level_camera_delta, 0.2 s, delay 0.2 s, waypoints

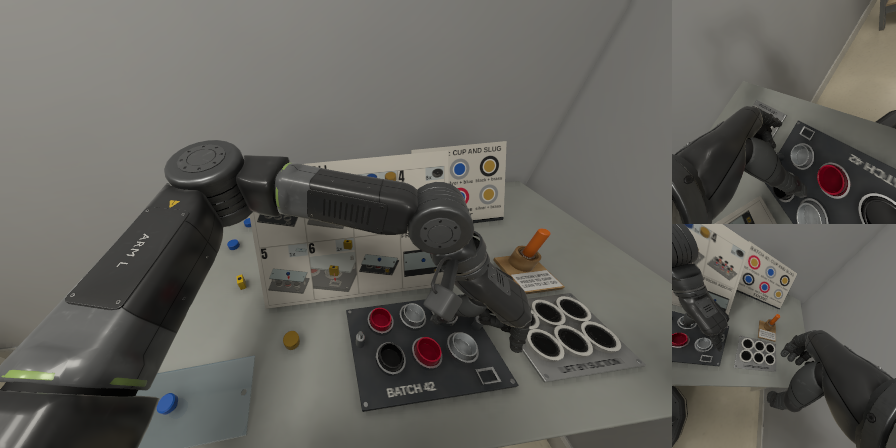R 355 158 42, 0 100 0, 29 0 96, 60, tips 15 10 124, 21 85 126, 4 85 125, -12 85 122, -27 83 111. L 207 374 160, 0 100 0, -92 0 40, 70, tips 15 11 123, 15 -103 125, 6 -44 74, -10 -41 66, -22 -39 59. Base. Camera 461, -3 65 76, 100 5 0

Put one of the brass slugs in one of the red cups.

R499500500500500500499t500500500i500500500m500500500r500500500l499503498 L439501506500500500472t500478501i500516500m500500500r500500500l500500499 B500501500
